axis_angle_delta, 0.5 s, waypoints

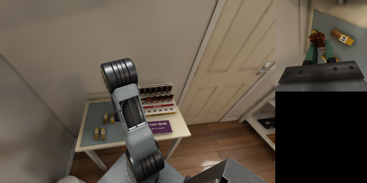R 407 -193 116, 54 -50 -68, -75 8 -66, 23. Base. Head -48 44. Camera -5 106 784, 48 -53 -70, -74 -67 0

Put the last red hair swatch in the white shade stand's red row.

position: -4.1 -9.3 1.6; rotation: -0.67 0.37 0.64 43.3; gripper: 1.4
base: 0.0 0.0 0.0
